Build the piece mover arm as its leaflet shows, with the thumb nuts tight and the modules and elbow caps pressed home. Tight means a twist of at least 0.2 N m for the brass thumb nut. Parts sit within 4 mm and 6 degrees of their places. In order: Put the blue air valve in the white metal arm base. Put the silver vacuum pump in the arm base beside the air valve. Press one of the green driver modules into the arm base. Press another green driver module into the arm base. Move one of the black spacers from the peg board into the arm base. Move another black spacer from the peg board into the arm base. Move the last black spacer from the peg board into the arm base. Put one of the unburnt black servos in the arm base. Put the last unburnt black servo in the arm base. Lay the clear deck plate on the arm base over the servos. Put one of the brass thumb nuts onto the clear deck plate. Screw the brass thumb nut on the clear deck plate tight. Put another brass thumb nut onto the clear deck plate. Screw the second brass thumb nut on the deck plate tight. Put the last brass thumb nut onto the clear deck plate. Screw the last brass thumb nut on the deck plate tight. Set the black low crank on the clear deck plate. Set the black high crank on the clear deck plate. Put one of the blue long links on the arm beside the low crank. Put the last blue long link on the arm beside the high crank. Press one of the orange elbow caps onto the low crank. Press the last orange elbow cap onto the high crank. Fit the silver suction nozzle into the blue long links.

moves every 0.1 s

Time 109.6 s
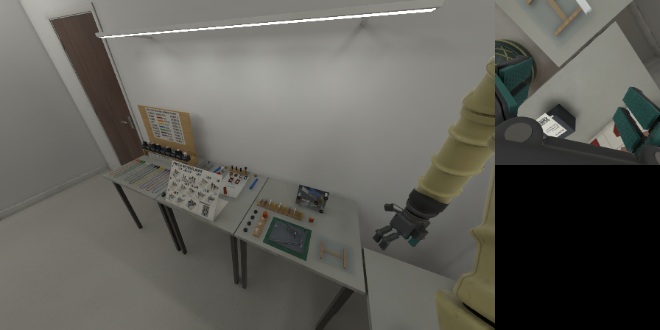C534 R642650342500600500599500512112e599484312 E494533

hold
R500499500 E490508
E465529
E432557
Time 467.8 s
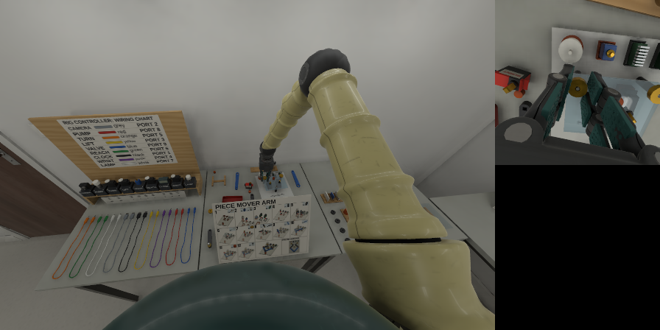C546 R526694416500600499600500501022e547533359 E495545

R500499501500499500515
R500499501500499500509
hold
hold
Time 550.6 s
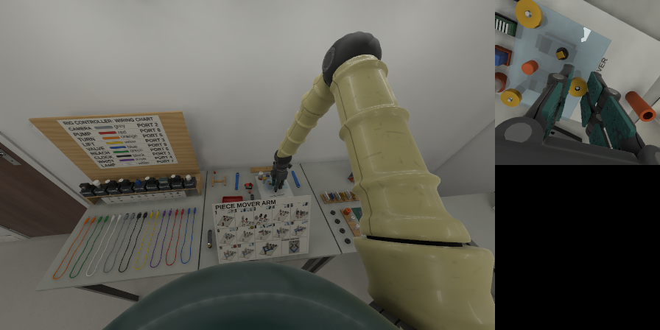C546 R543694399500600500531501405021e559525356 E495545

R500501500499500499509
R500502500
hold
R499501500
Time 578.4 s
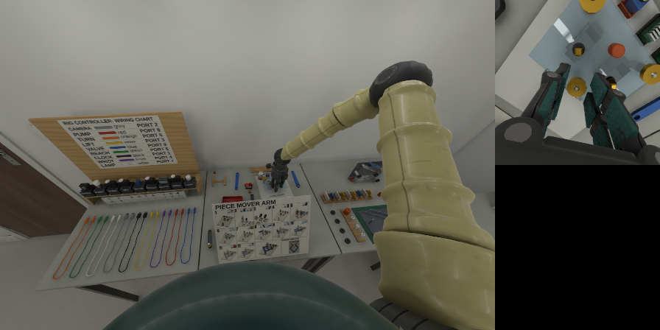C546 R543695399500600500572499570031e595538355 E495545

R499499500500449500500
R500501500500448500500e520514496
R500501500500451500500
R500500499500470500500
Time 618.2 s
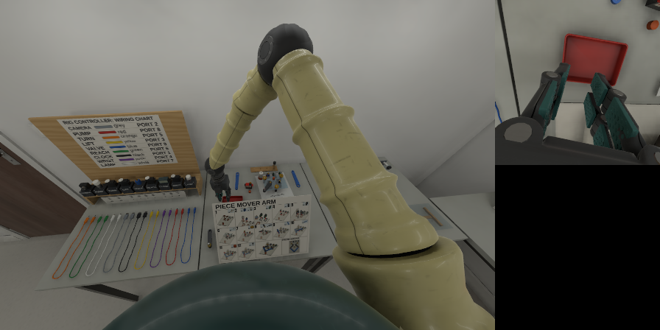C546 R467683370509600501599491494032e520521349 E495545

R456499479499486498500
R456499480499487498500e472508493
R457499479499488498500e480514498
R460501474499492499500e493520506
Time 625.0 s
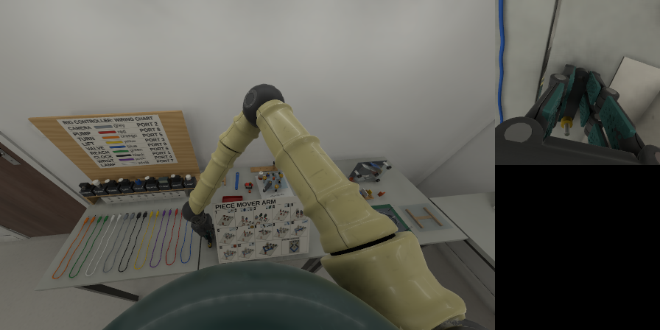C546 R452706331512599502598488515018e511552356 E495545

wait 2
R499496499
R498493499
R497489499
R496486499
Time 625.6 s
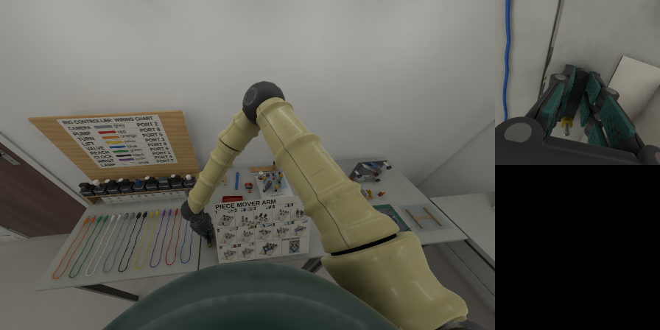C546 R452703331512599502598488515018e511549355 E495545

R495485499
R494486499e502493499
R493488499
R494491499
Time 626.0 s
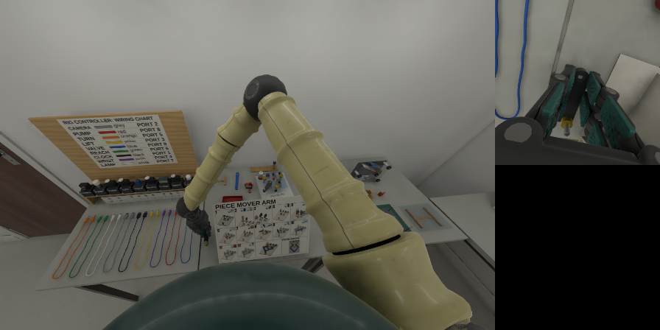C546 R449697331512599502598488515018e512545355 E495545

R496493500
R497495500
hold
R500499500
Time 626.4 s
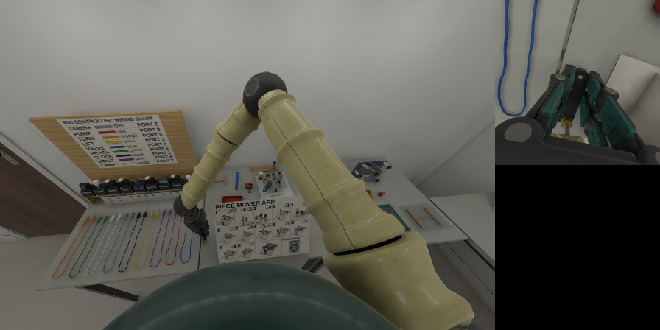C546 R448695331512599502598488515018e511544354 E495545

hold
hold
R495492504
R489483510
R484478521e508494501
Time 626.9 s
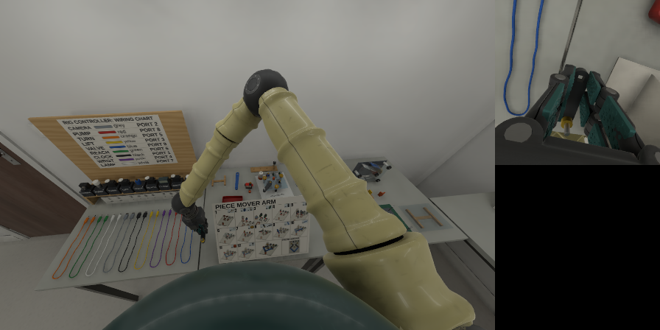C546 R445692333512599502598488515018e512542354 E495545

R483478532
R488483540e514502505
R496489545
R508494544e521505508
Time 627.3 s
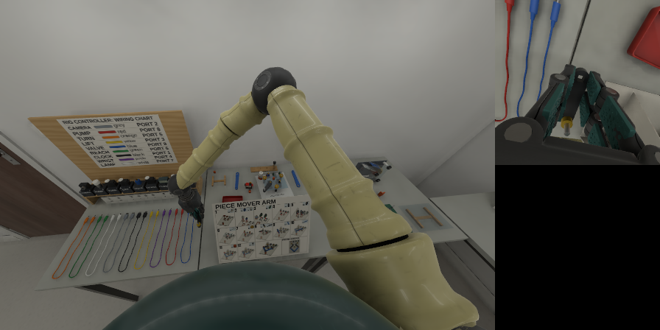C546 R440684347512599501598488515018e518542356 E495545

R519495541
R532496533500496500500e533498507
R540497526500491500500
R544498521500488500500e540494506
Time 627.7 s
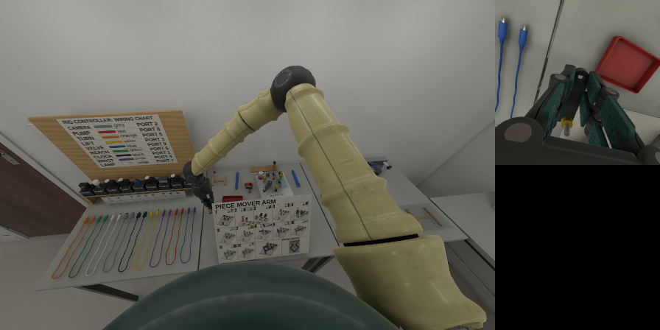C546 R450682363512599502597488519018e532541359 E495545

R545498518500488500500
R545501517500488500500e541495503
R545501517500487500500
R545499518500487500500e541496500
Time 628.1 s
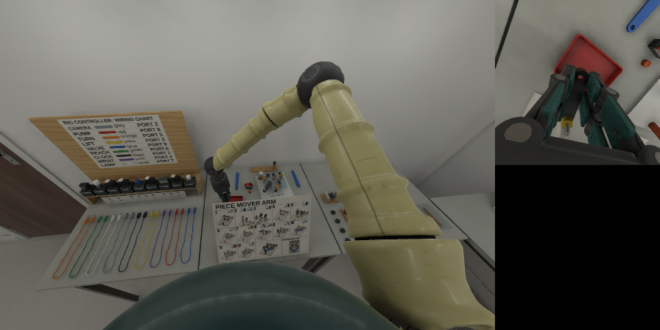C546 R472683373510599504591489540018e550539361 E495545

R545497519499488500500
R543498519499488500500e540497497
R543499519500488500500
R543500518500488500500e538499495
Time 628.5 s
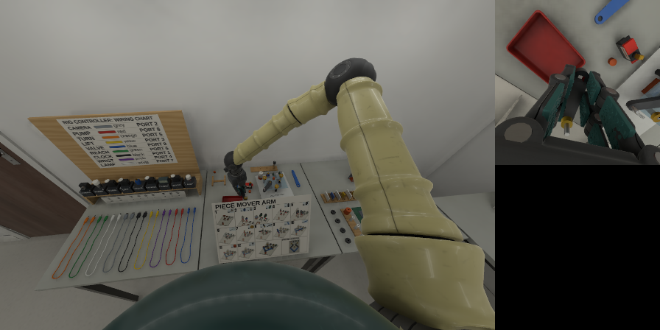C546 R492682382509599505582490556018e568537360 E495545

R543499517500488500500
R544501517500488500500e538501494
R544500519501487500500
R544501519501487499500e537502491
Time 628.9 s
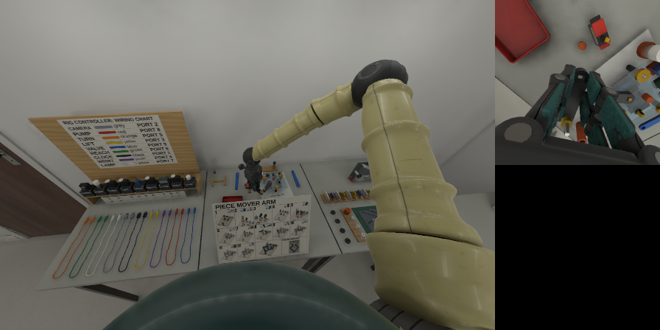C546 R511682390507599507569490571018e585538358 E495545

R543501518500488499500
R543501518500489500500
R543502518500490500500e533504489
R544505517
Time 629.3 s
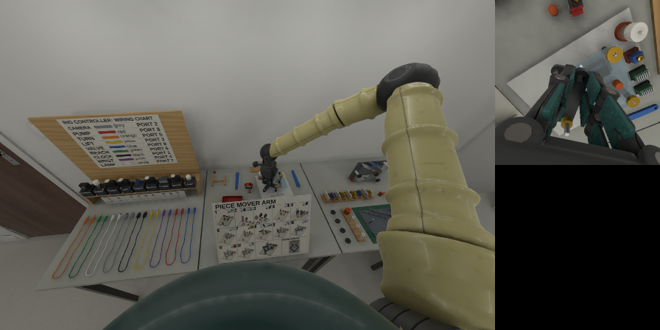C546 R530683399506599508556490582018e601539353 E495545

R544507516e528507491
R538506514
R531506511e518507493
R522504509
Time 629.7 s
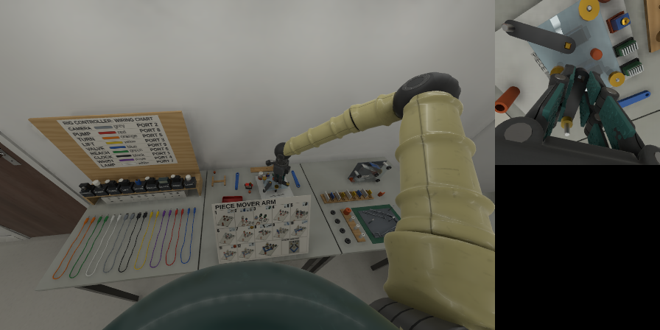C546 R546686405506599508555490583018e611543350 E495545

R514502505
R507502503
R502503501
R500503500
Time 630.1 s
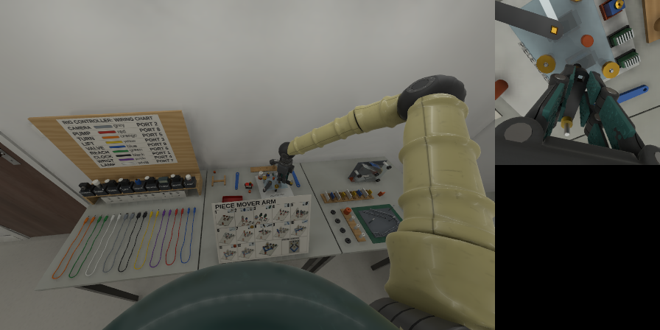C546 R552687407506599508555490583018e613544349 E495545

R499503500
R499503500
hold
R499501499
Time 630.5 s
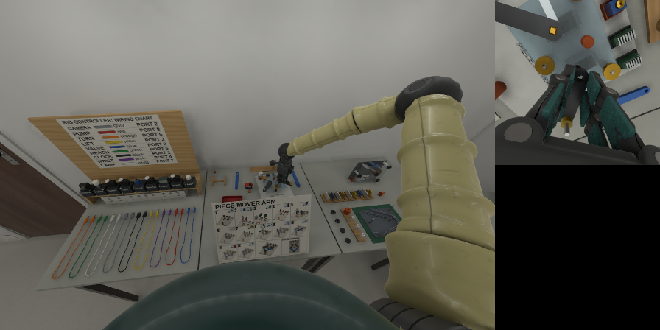C546 R552689407506599508555490583018e612544350 E495545

hold
R500500499
hold
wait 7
R499500499500499500500
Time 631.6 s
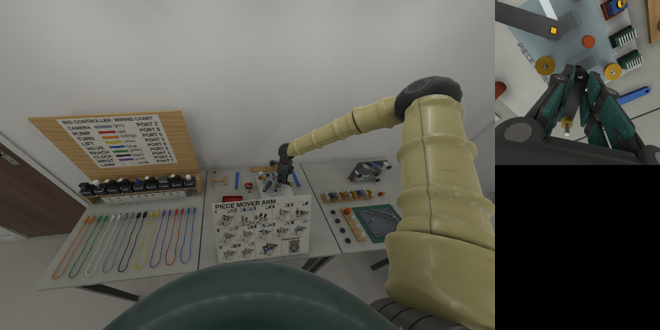C546 R552689407506599508555490583018e612544350 E495545

hold
R500501499501499500500
hold
R500500500
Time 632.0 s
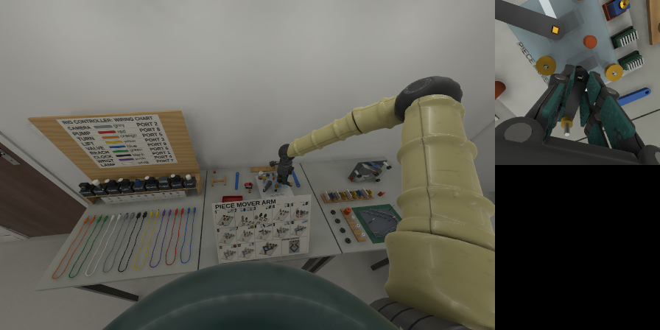C546 R552689407506599509554489583018e612544350 E495545

R499501501
R499503500
R500504499
R500503499e502505501
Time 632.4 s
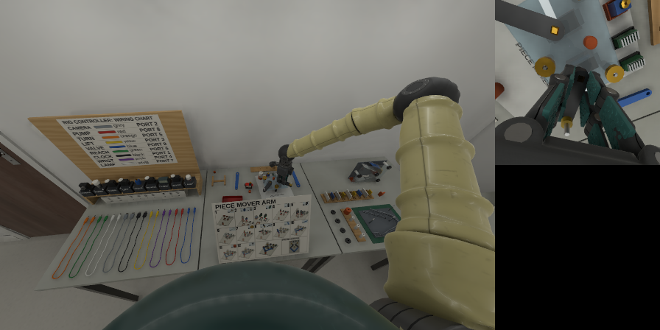C546 R552691407506599509554489583018e612545350 E495545

R500503500
R500504500
R500505500
R499504500
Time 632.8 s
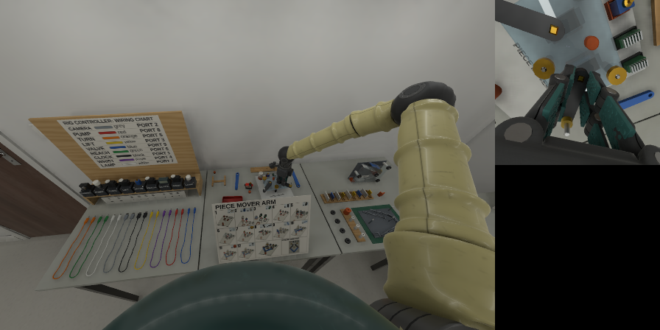C546 R552693407506599509554489583018e612548351 E495545

R499503500
R500502499
R500499500
hold
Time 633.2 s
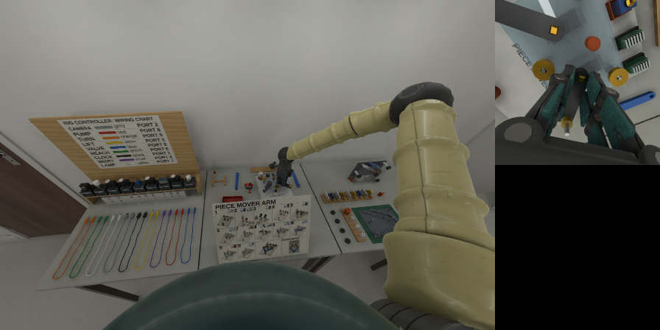C546 R551694407506599509554489583018e612548351 E495545

hold
hold
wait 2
R500500500500500500514
R500500500500500500510
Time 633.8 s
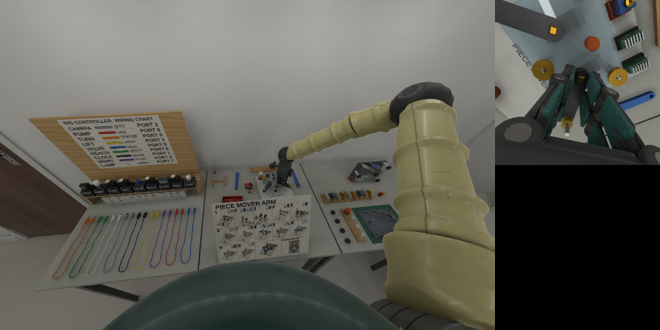C546 R551694407506599509554489583023e612548351 E495545

hold
hold
hold
hold
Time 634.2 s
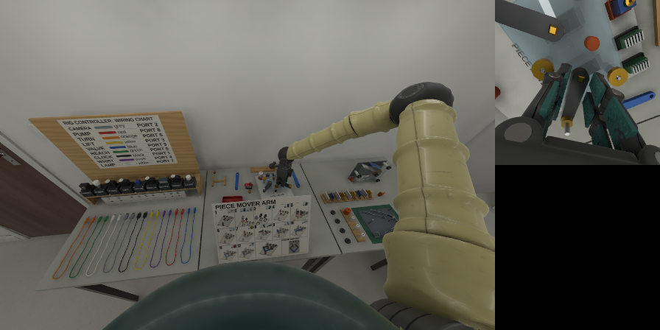C546 R552694407506599509554489583028e612548351 E495545

R499498499
R499490499
R497482498
R486480496499497500500
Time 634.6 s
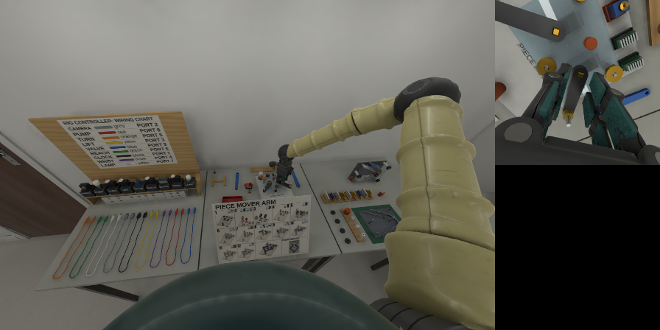C546 R550689406506599509554489584028e612545350 E495545

R475483496498493500500e491493502
R469490498497489500500
R468497498497486500500
R469500498497485501500e485507509
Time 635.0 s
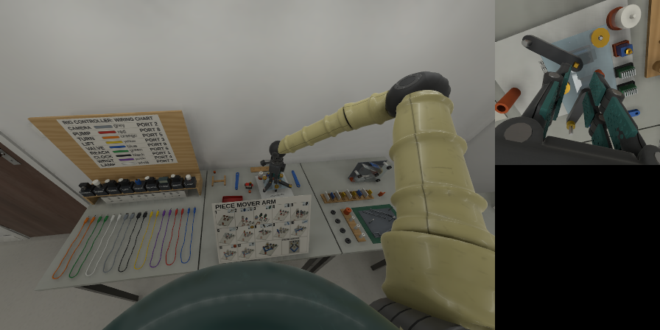C546 R539685405505600507540492591028e606543352 E495545

R469500498496485501500
R470499498497484501500e487509508
R470500497497484501500
R474500497497487502500
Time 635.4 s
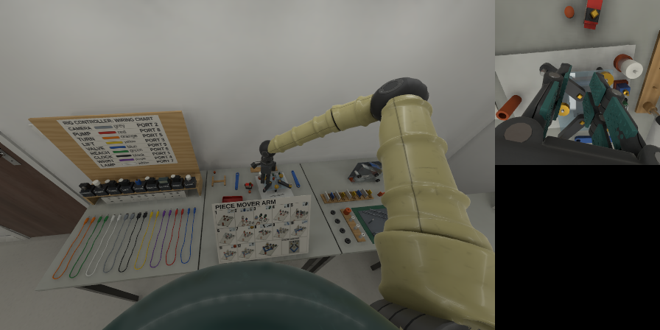C546 R524685404502600502515498599028e600547356 E495545

R478499498498489502500
R484499498499492501500
R489499499499495501500
R494500500500497501500
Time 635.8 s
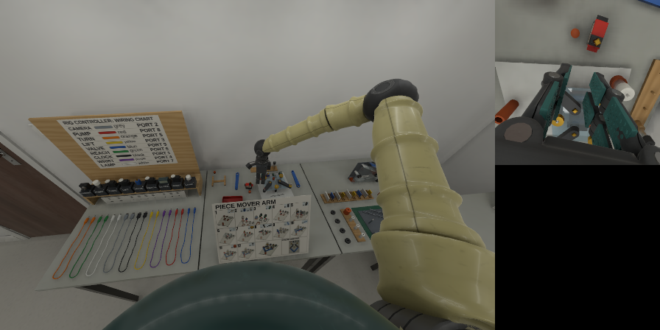C546 R518685403500600500504500600028e596548357 E495545

R499500500500499500500
hold
hold
hold
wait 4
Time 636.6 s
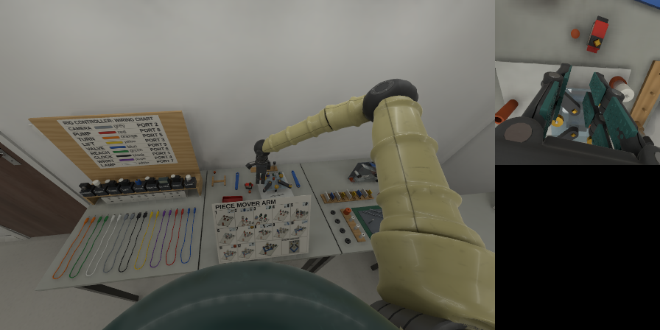C546 R518685403500600500504500600028e596549357 E495545

R496500501500496500500e501504501
R492500502500492500500
R489499503500487500500
R486499504500483500504
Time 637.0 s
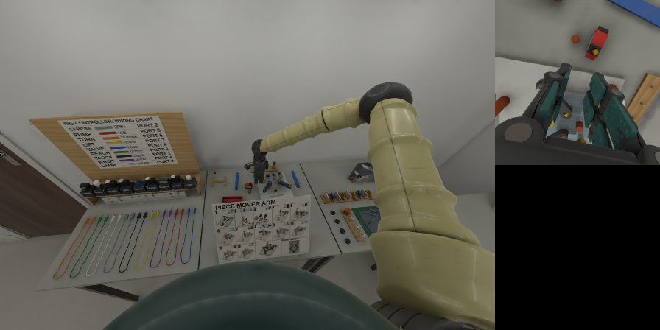C546 R514685404500600500488500599028e595551358 E495545

R484500504500482500500
R484501504500482500500e492508504
R484500505500482500500
R484500505500483501505
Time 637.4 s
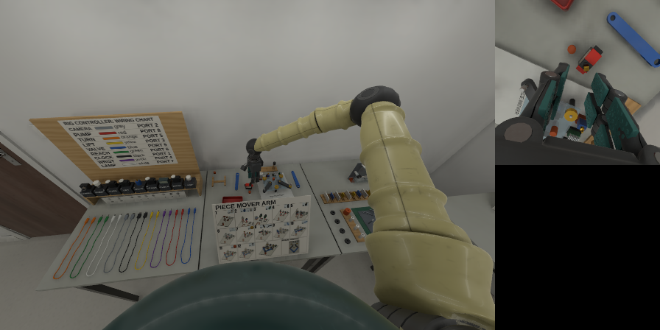C546 R507686406500600499461501592033e590554360 E495545

R484500504501483501497
R485499504501482500500e492507503
R485499504500482500500
R486500504500482500500
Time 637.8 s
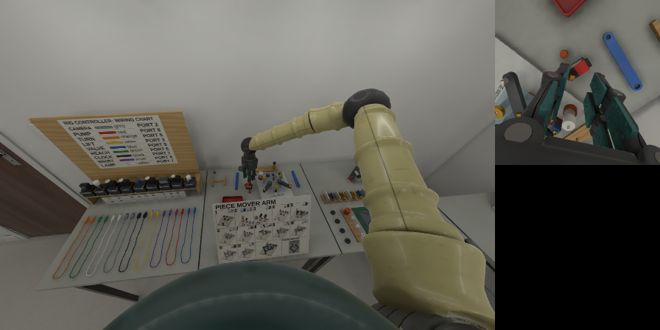C546 R501685408500600500438500578031e586556362 E495545

R484500505500482500500
R483500504500482500500
R484500504500482500500e491508503
R486501504501483500500
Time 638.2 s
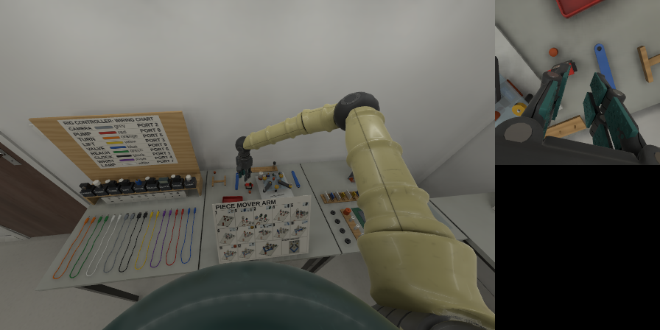C546 R494686410500600499419501558031e581559363 E495545

R486502504501482501500
R485502504500482501500
R485503504500482500500e490511503
R487505504500482500500
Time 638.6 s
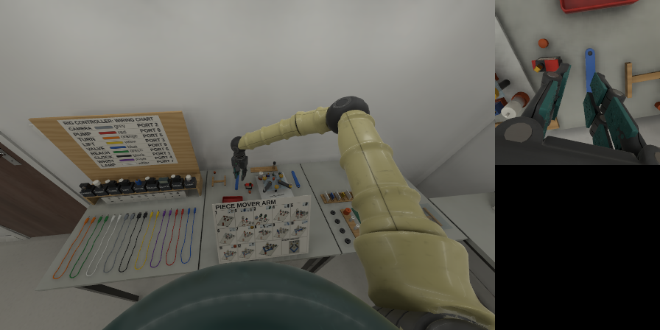C546 R487687412500600500406500533031e577563364 E495545

R489508504500482500500
R490511503500483500504
R491513502501483500500
R493514501501483501500e495514501
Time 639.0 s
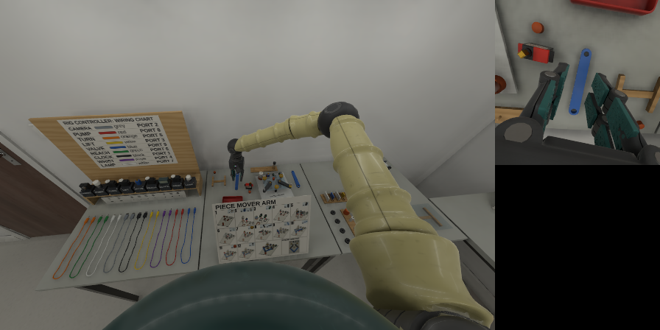C546 R483692413500600500400500507035e572567365 E495545

R495521501500489500500
R496527501500496500500
R496522502e493517501
R497516501500500500503
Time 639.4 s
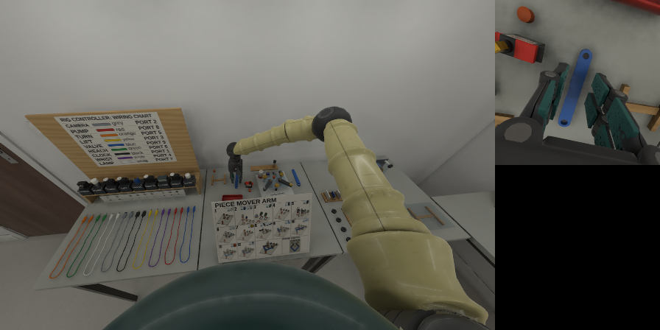C546 R482697414500600500400500500035e569570366 E495545

R499510500
R499505501
R499505499501500500495
R499503500
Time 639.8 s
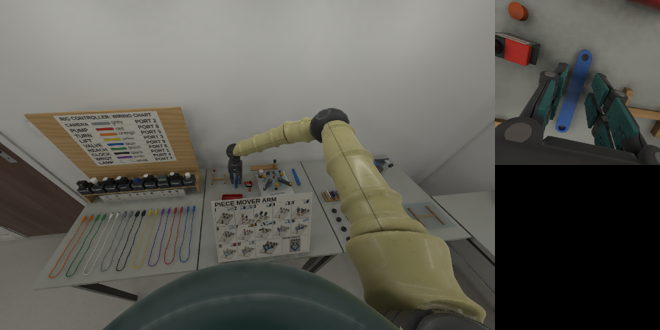C546 R481700414500600500400500500031e567573366 E495545

R500502500
hold
R500501500
hold
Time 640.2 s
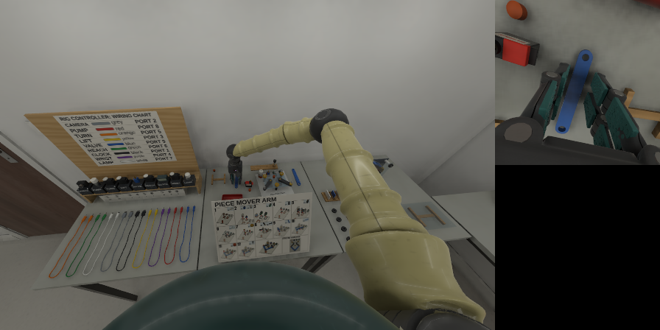C546 R481700414500600500400500500032e567573366 E495545

hold
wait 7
R500500501
R500501502
R500501503499500500500
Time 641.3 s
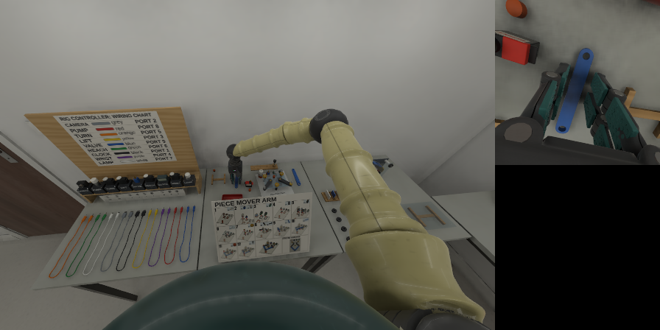C546 R481701415500600500400500500032e567573366 E495545

R501501504
R501501505
R500502504
R500502504
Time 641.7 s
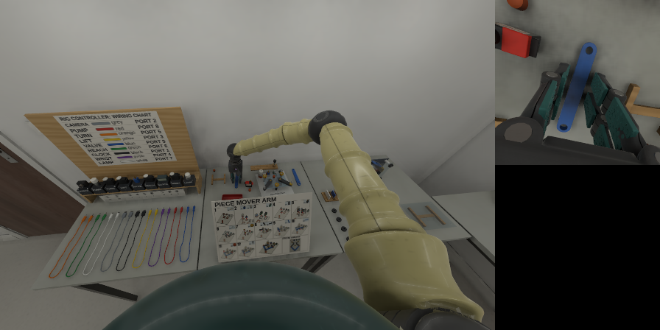C546 R481701417500600499400500500032e566575366 E495545

R500501505
R500501504
hold
R499502500
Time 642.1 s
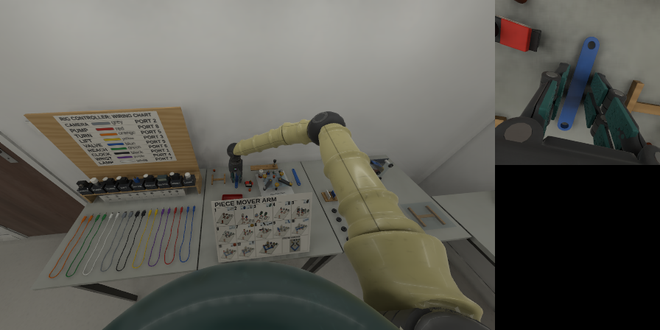C546 R481702418500600499400500500032e566576366 E495545

R500502500
R500503500
R500502500
R500502499
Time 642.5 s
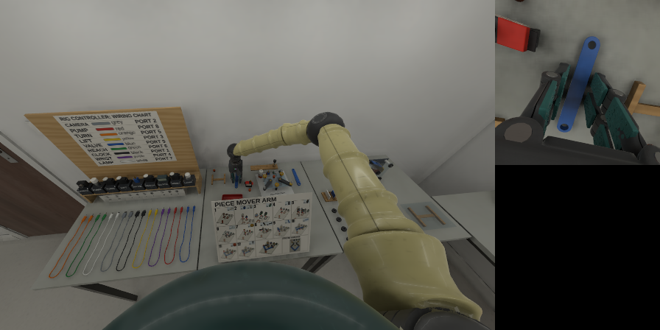C546 R481703418500600500400500500032e565576366 E495545

R500500500
hold
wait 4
R500499499
R500499499500500500468
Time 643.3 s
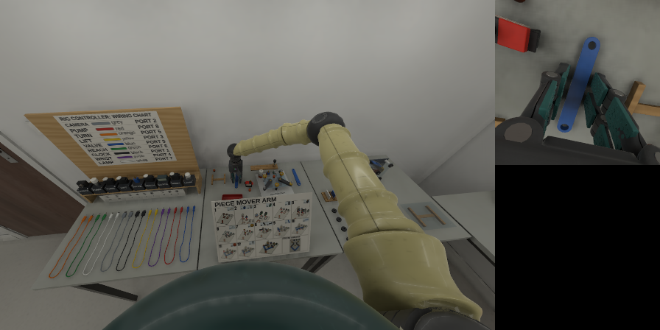C546 R482703418500600499400500500032e565576366 E495545

hold
hold
hold
hold
hold
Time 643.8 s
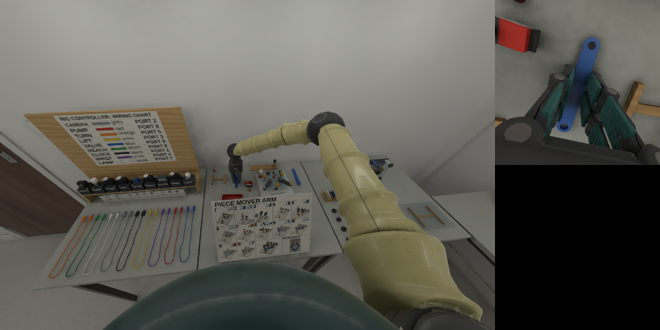C546 R482703418500600499400500500020e565576366 E495545

hold
hold
R500490500
R501479500500501500500
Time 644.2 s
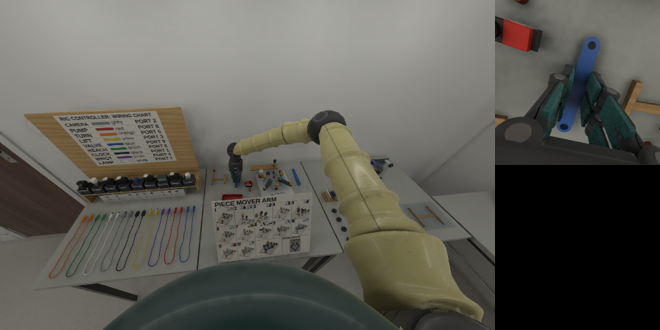C546 R482701418500600499400500500019e566575366 E495545

R503468499500502500500
R505464497500504500500e513475498
R506471495500510500500
R507483494500515500500
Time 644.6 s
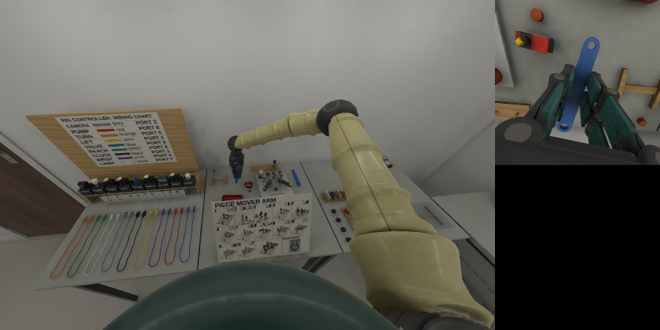C546 R484688417500600500401499511019e570566365 E495545

R509489494499517499500
R510490493499517499500e509489497
R511492492500517500500
R512494491500517500500
